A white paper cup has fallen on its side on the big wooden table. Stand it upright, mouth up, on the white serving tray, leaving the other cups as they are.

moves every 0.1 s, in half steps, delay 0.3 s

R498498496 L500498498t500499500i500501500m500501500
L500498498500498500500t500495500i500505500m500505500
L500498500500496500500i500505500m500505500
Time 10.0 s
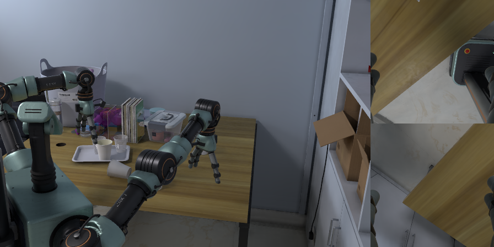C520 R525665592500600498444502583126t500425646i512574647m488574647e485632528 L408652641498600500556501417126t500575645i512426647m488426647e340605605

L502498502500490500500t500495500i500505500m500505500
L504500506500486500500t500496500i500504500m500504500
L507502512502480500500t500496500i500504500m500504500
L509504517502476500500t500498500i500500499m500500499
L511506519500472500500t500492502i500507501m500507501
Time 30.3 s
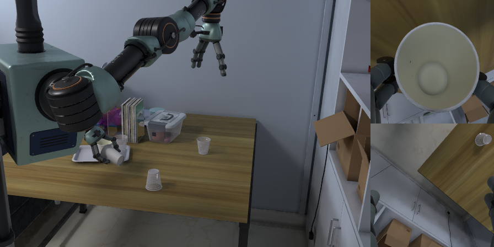C520 R526570592500600498444502583126t500425646i512574647m488574647e485537528 L428686668562578492557462573056t500540646i512467646m488468647e343614615

L478494505520514499500
L478494505520514499500
L478496505520514499500
L476494506520514499500
L475496508520514501500
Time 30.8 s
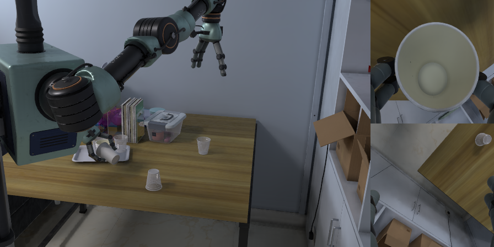C520 R526570592500600498444502583126t500425646i512574647m488574647e485537528 L423685670562578497565451558056t500540646i512467646m488468647e337608616

L473496510522514501500t500494500
L473496510522514501500
L471498510522514501500
L473496512522514501500
L473496514522514501500
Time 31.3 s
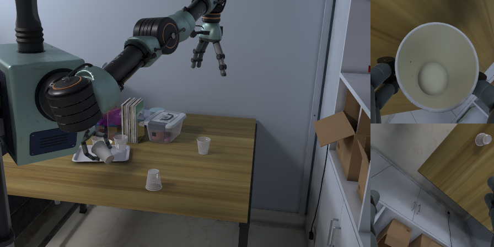C520 R526570592500600498444502583126t500425646i512574647m488574647e485537528 L416685673562578504571442540055t500540646i512467646m488468647e333602617

L473496514522514503500
L473500512522516503500
L473498514522516505500
L473498516522514505500
L473496516522514505500t500496499m500504499
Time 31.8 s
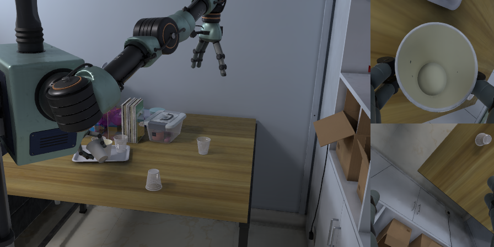C520 R526570592500600498444502583126t500425646i512574647m488574647e485537528 L409685677561578512576438518055t500539646i512467646m488468647e330596619

L473498516522514505500
L473496516522514505500
L473496518522514505500
L475496518522514505500
L473498518522514507500
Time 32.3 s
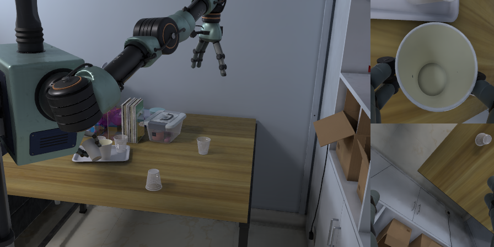C520 R526570592500600498444502583126t500425646i512574647m488574647e485537528 L403686682559578518580440496054t500539645i512467646m488468646e329592620

L473498518520512507500
L475498520520512507500
L479498521520514507500
L479496521519514509500
L481496521519512509500
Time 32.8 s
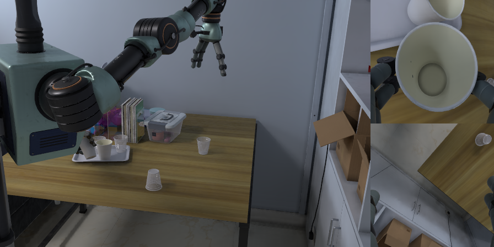C520 R526570592500600498444502583126t500425646i512574647m488574647e485537528 L396686688557578526582448476054t500539645i512467646m488468646e329591620

L481496521519512509500
L483498519520512507500
L481498519519512509500
L483500519517512509500
L487498519517510509500
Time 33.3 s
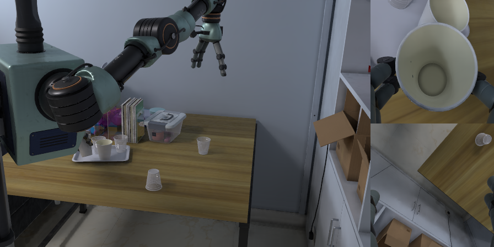C520 R526570592500600498444502583126t500425646i512574647m488574647e485537528 L391687695555577532581460458054t500539645i512467646m488468646e329593619

L487500519517510509500
L487500517515510509500
L489500517515510509500
L491502515515510509500
L493502516515510509500
